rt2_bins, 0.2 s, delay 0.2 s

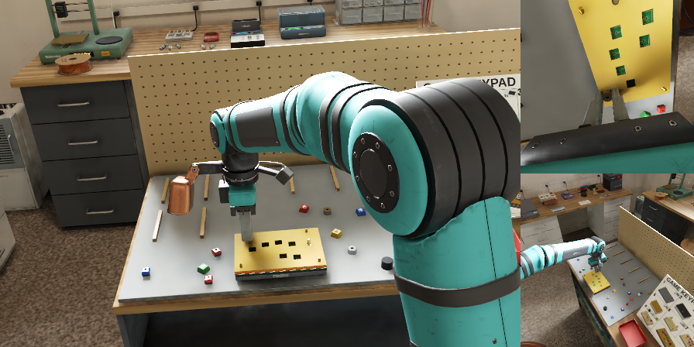R 806 -25 786, -1 0 -100, -91 41 1, 17. Base. Camera -30 287 1412, 81 -34 -49, -42 -91 -6

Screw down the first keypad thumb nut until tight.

0 128 128 128 128 129 53 221 128 128 128
